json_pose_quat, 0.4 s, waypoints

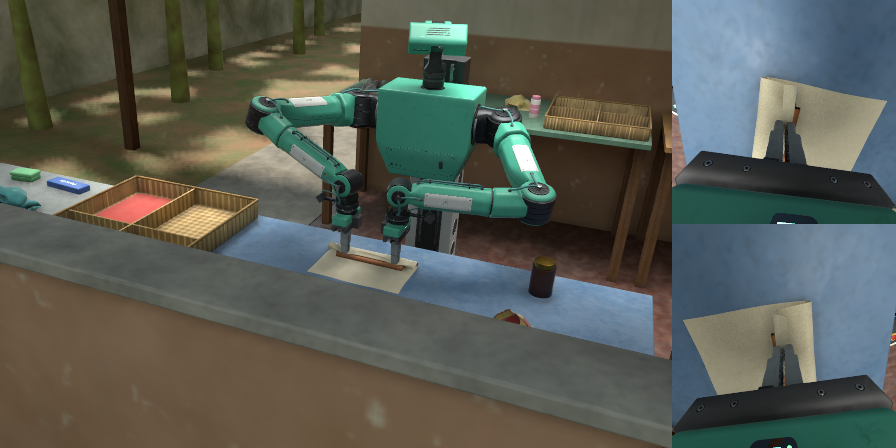R 534 -101 31, 0 0 -100, -100 0 0, 4. L 534 57 31, 0 0 -100, 100 0 0, 4. Base. Camera 2157 549 903, -84 -35 -41, -40 92 2
{"right": {"position": [0.534, -0.101, 0.031], "rotation": [0.001, -0.707, 0.707, -0.002], "gripper": 0.004}, "left": {"position": [0.534, 0.057, 0.031], "rotation": [0.002, -0.708, -0.706, 0.001], "gripper": 0.004}, "base": [0.000, 0.000, 0.000]}

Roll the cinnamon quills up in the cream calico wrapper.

{"right": {"position": [0.538, -0.100, 0.030], "gripper": 0.007}, "left": {"position": [0.540, 0.057, 0.030], "gripper": 0.007}}
